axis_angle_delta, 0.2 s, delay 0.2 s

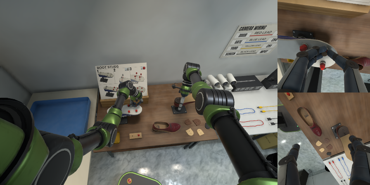R 674 -116 1088, 0 0 -100, 100 0 0, 126, tips 0 -75 146, 12 74 147, -12 74 147. L 623 199 962, -3 5 -100, 40 -91 -6, 4, tips 0 17 145, 12 -1 144, -12 -8 147. Base. Camera 110 21 1841, 58 17 -80, 28 -96 0

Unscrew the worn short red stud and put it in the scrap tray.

right position: 0.0 0.0 0.0; rotation: -0.23 -0.97 0.05 0.1
left position: -0.3 -0.2 0.1; rotation: -0.04 -0.04 1.00 32.8; gripper: 0.0; thumb: 0.0 -1.2 -0.4; index: 0.0 -0.2 0.0; middle: 0.0 1.1 -0.6
base: 0.0 0.0 0.0
